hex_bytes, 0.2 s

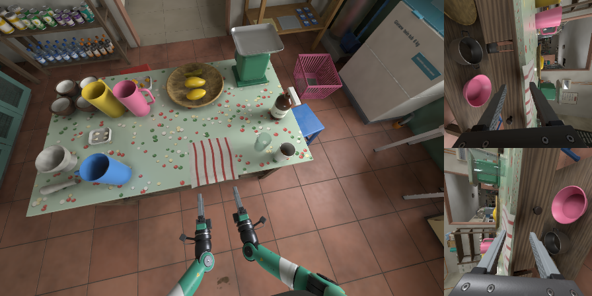R 64 750 63, -22 28 93, 7 96 -27, 51. L -103 750 30, -15 29 95, -4 -96 29, 50. Base. Camera 1525, 0 93 36, 100 0 0

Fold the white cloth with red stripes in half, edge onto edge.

80B7BC8E28008008005CE80C8468E77E17FE7FD5FF800800800
